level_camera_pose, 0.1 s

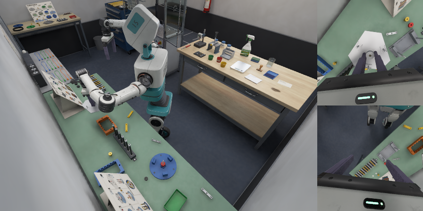R -408 700 1321, 0 100 0, -21 0 -98, 128. L -486 858 880, 0 100 0, -11 0 99, 31. Base. Camera 1935, 0 71 70, 100 0 0
R398675580500600500479500402128 L379714470500600500489500599031 B500500500

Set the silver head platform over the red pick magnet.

L379714470500600500490500599000 B488500512
